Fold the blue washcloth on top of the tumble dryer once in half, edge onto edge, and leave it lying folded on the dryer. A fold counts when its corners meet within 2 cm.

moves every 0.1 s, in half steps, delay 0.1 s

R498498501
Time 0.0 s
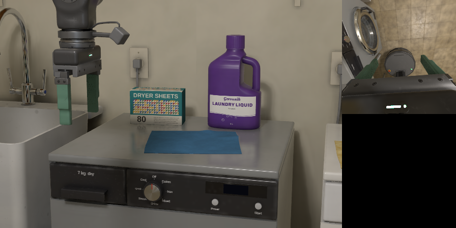C512 R455554509500600500473500404110e380451541

R503500510
R506502525500498500500
R510502542
R517502554500496500497
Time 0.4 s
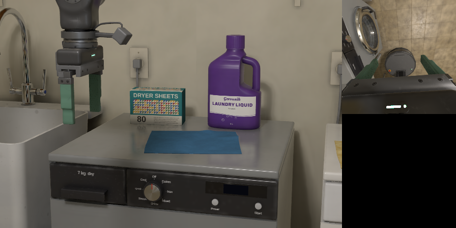C512 R456554513500600500474500403110e380451542

R521504566
R523506577500496500500
R526508587502496499500
R530510597502496499500
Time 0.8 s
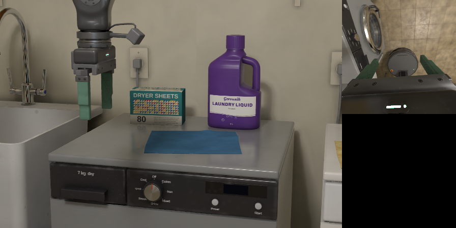C512 R461556528499600500477499403107e383452546

R531512601500496500500
R532512603500494500497
R533512602
R532514600502496499500
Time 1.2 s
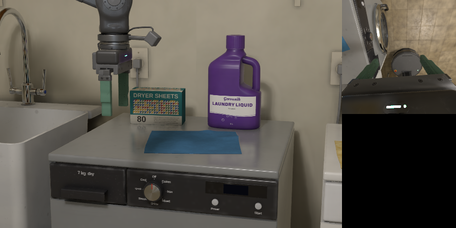C512 R469559550499600499480499402107e388454554

R531514601502496499496
R531516601502496499500
R532518600502496499500
R532520600502496499500
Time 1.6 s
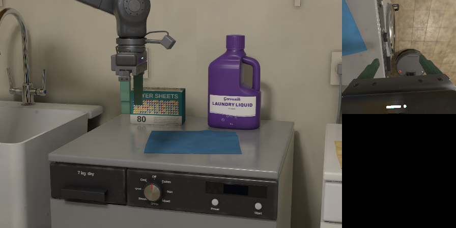C512 R476562572500600499483499401103e394459564

R531520598502494499500
R531522598502494499497
R530524597
R530528597502496499500
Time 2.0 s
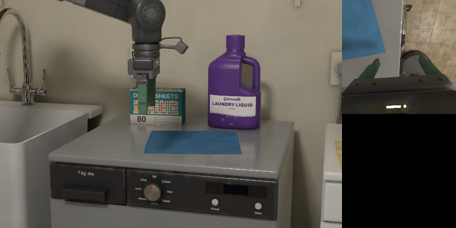C512 R484567594500600500486500401100e402466574

R530530597
R529532595500496500500
R527534589500494500500
R526534580
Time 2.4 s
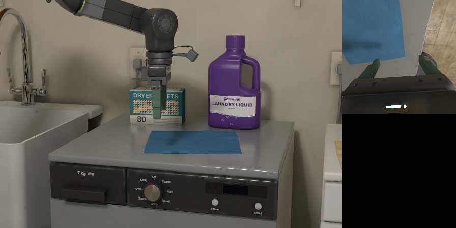C512 R491575616499600499489499401100e410477587

R523532570502496499500
R519530560502496499500
R515528551502496499500
R511526543502496499500
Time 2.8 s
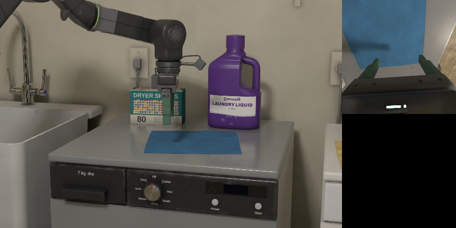C512 R496582630499600500492499400100e416489596

R509520533502496499500
R506516523
R502510513
hold
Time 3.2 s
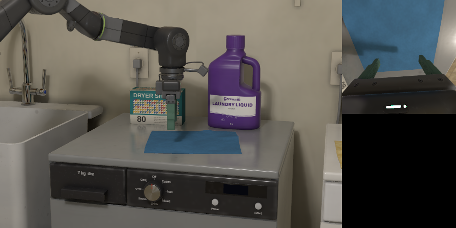C512 R498587637500600500495500400100e418496601

hold
hold
hold
hold
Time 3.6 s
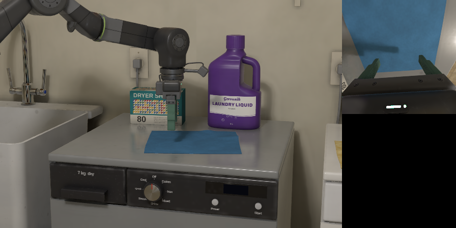C512 R498587638500600500495500400100e418497602

R496496498
hold
hold
R499500498
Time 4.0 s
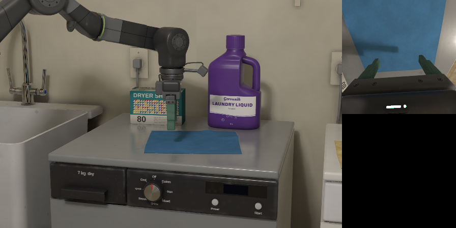C512 R498587637500600500495500400100e418496602

R496514498
R495528496
R495534496
R495530496
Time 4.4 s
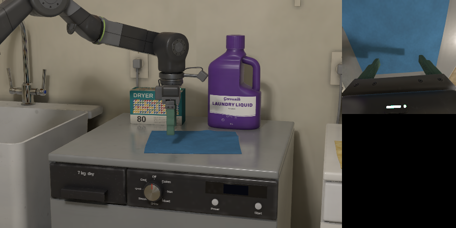C512 R498591637500600500495500400100e419497602

R495526496
R496524498
R497522500
R499518498
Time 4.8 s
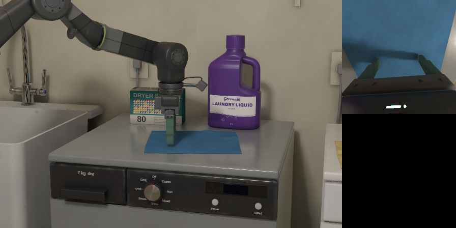C512 R497597637500600500495500400100e420499603

R499510498
hold
hold
R483506497
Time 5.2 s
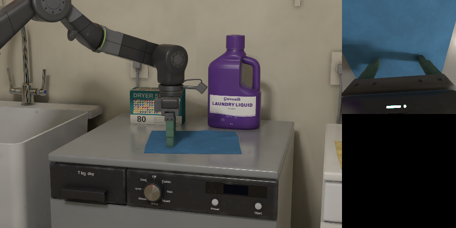C512 R497598637500600500495500400100e420501603

R465504496
R448502496
R438502495500500500500
R432502495
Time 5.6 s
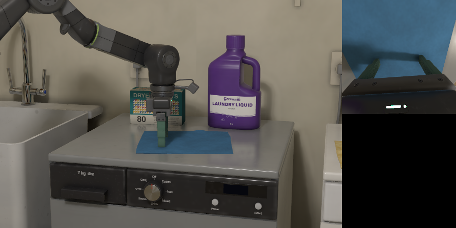C512 R490598636500600500495500400100e417495603

R432502495
R434502493
R437502494
R448502496
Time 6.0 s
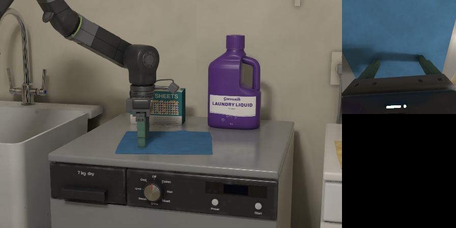C512 R476598636501600500495500400100e409486602

R463500497
R479490498
R494478502500500500490
R518468512499500496487
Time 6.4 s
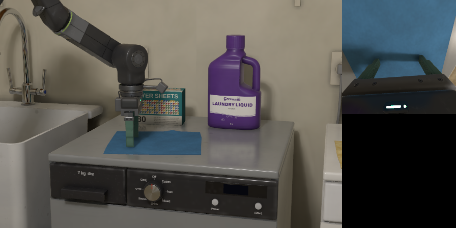C512 R470597636500600500495500400100e405482602

R539464526497500490473
R560460543498500487500
R575454552498500487487
R582456557498500487500
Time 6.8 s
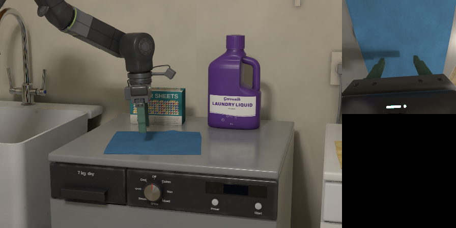C512 R480589643508600498495499400063e405483603

R583462561498500487493
R584474563498500487500
R585486560498500484500
R565500547500500486500
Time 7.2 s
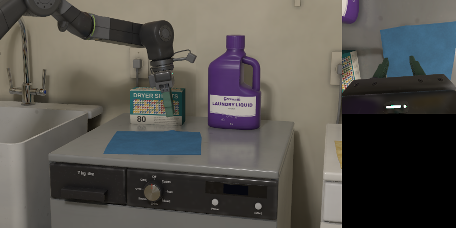C512 R499582656517598496494497400053e412497611

R542510531499500488500
R520506515499500491500
R505502504
hold
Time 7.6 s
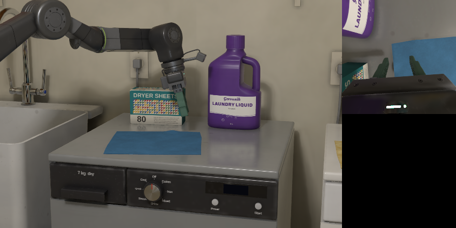C512 R508584662524597495494496400053e417512616

hold
R499518496
R499536496500498500500
R499542496
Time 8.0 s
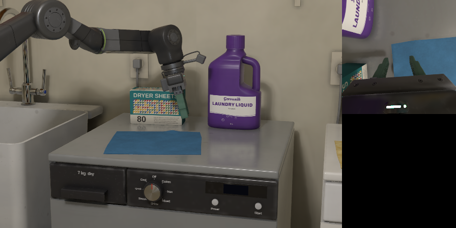C512 R508587662524597495494496400053e417512616

R499536498
R496532498
R496528498
R497524500
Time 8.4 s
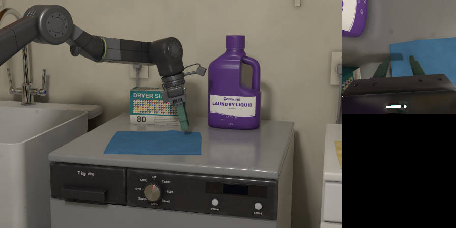C512 R508595661524597495495496400053e418515617

R499522498
hold
R498506497
hold
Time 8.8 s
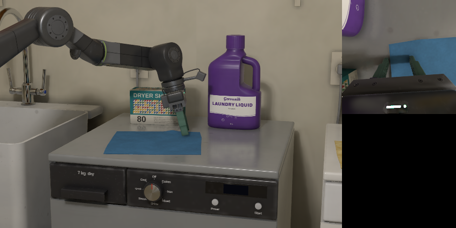C512 R508598662524597496495497400053e418517617

hold
R498504497500500500493
R497504495498500501485
R498502494
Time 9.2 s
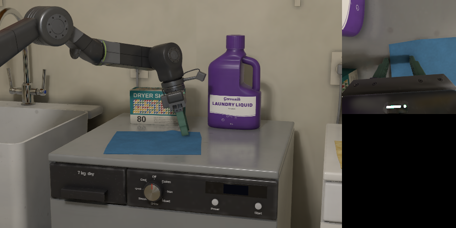C512 R508598661524597496495498400053e418516617

R497504492498500501477
R498502487
R496502488500500500491
R497502490
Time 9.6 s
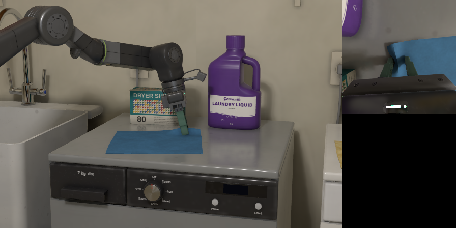C512 R508598660524597495495497400022e418516617

R497504490500500500493
R497504490
R497504490500500500495
R497502490
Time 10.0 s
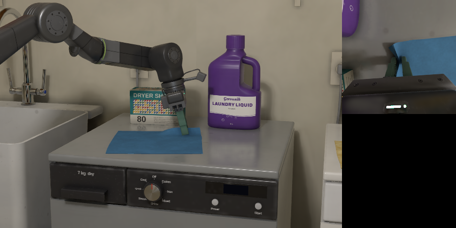C512 R508598658524597496495497400008e418514616

R497502490500500500495
R497502490
R499502488
R498500487
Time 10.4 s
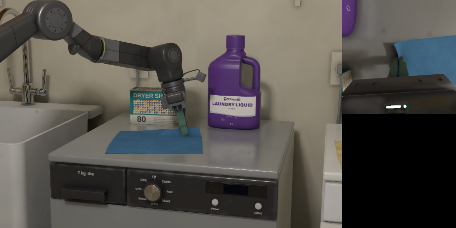C512 R508598657524597496495497400003e418512615

R496500488
hold
hold
hold
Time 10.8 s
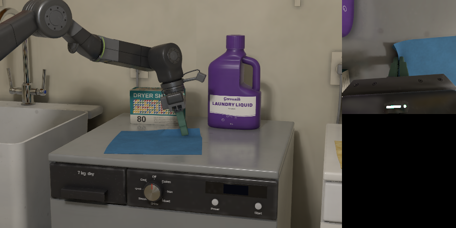C512 R508598656524597496495497400003e418511614

R492486496516500498500
R485474496532500499500
R481466494537500500500
R480470497534498503500
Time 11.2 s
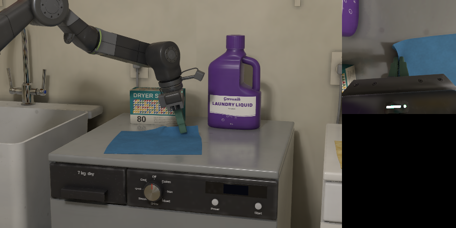C512 R506595655525596510495512401003e417503610

R484472494531498505500
R484472494529498506500
R485472489529498506500
R486472483529498506500
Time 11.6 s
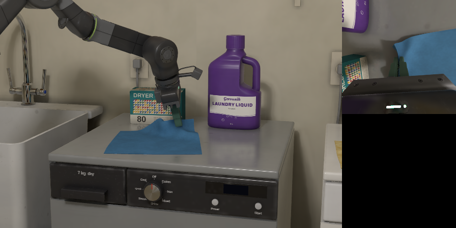C512 R503589654521592532496534406003e415492602

R488472477528496505500
R487474472528496505500
R486480466528496505500
R485486462528496505500
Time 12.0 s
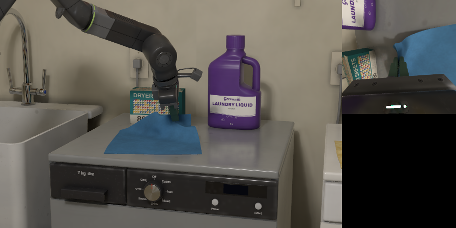C512 R500584649517584551496553415003e415485593

R483494456528496505500
R478500449528496505500
R474502443530494503500
R473502438530494503500
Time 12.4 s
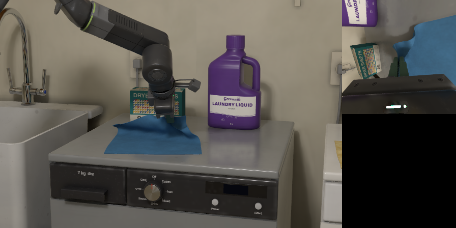C512 R496583639513572568497569428003e417482582

R477502440525494504500
R484500447518494504500
R497496455508494504500
R510490463502494503500
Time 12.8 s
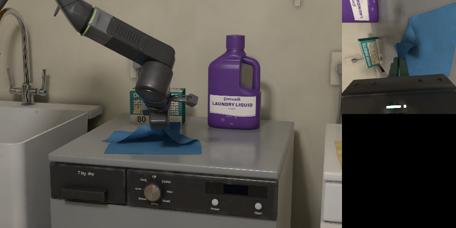C512 R493584627509560579497580440003e421481571

R522482469501494504500
R531478471501496504500
R532480472
R530486476
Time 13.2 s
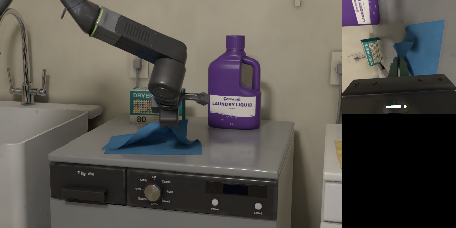C512 R498580620504560580497580440003e424483567

R524498478497500500500
R518512480494500499500
R514530482492500499500
R513544483488500501500
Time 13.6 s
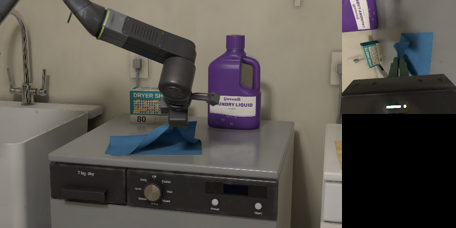C512 R504582616504562578497578438003e426486565

R511558485486500500500
R508560487483500500500
R504538492
R500512497
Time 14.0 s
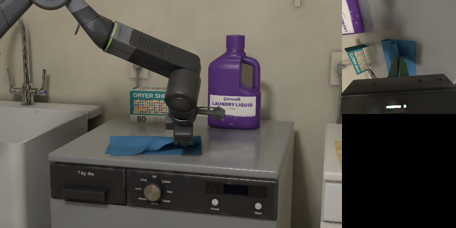C512 R506594613503570571497571430003e431492567

hold
hold
R497498500484500502511
R497500500468500501525
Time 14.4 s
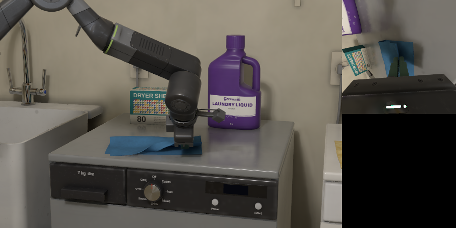C512 R506595613503572570497570429003e431493567

R496500498463500500500
R497500492462500502527
R499500488462500502500
R498502487463500500500
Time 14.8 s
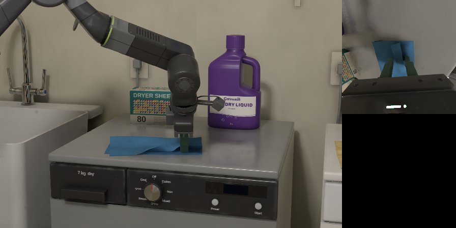C512 R506595612502588548496548412030e428491574

R497502485463500500500
R496500481462500502500
R496500478462500502500
R498498480464500501503
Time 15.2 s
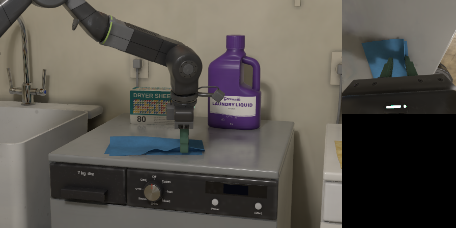C512 R506596609501598522495522402030e426492581

R497488485468500501500
R497476490476500500519
R495458493487500499500
R492444499494500499529
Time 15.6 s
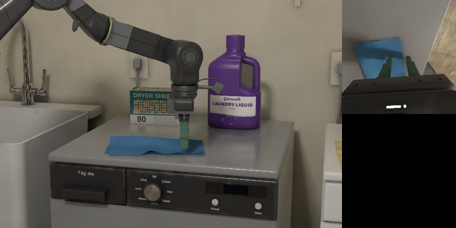C512 R506592606500600501496501400046e425493586

R482422506
R469408512500500500516
R452404519
R439412524501500502516
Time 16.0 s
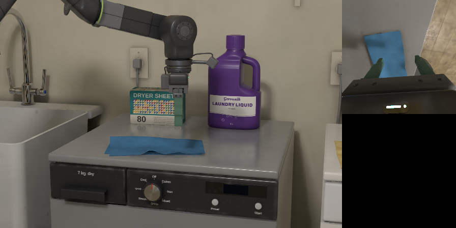C512 R501575608500600500495500400080e419485585

R428424530
R420436533500500500503
R420448536
R423458533
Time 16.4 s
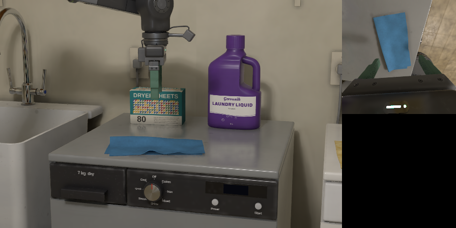C512 R486560615501600500495500400100e405472585

R439470524
R457480516
R477490506
R491496501
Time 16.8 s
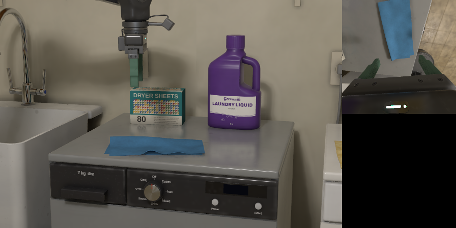C512 R474554620501600500495500400100e395465584

hold
hold
R490518485503500500483
R480540472503500500466
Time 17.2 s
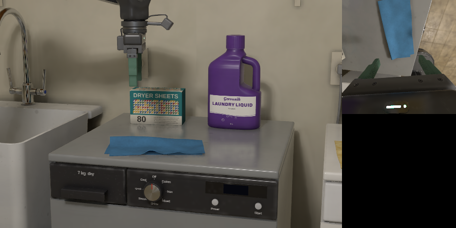C512 R474555620500600500496500400100e394464584

R474560460
R471574457502500499460
R472584458504500499461
R475588461504500499474
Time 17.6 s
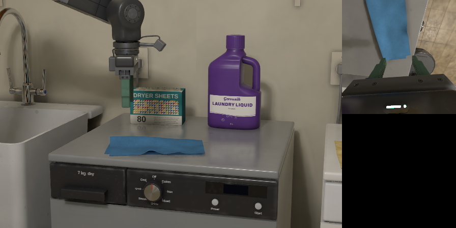C512 R468569612500600502495502400055e394463582

R478590466
R481588474503500500500
R487572482504500499500
R491550487
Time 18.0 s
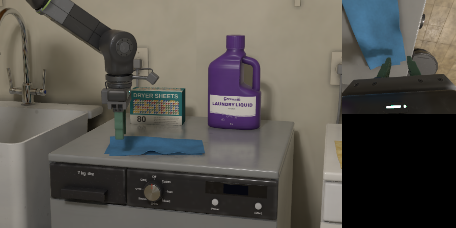C512 R464589605500600505496505400040e399466583

R494534495
R496528498
R497522500
R499514498500500500494
